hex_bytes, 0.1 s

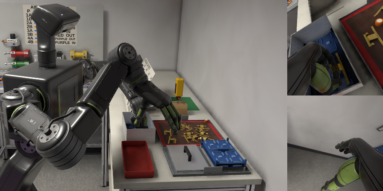R 55 390 868, 0 100 0, 97 0 -24, 96, tips 15 -12 123, 21 106 124, 4 106 125, -13 107 122, -28 104 102. L 40 723 1506, 21 98 -3, 16 -6 -99, 4, tips 17 -32 106, 18 -59 108, 6 -43 69, -10 -41 61, -21 -40 55. Base. Camera 754, 2 33 94, 100 -5 0

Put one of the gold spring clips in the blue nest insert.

8008008008008008000008008008008008008008008008008008008008008008007FC80581D800800800FAF800800800800800800800800800800800800800800800800800800
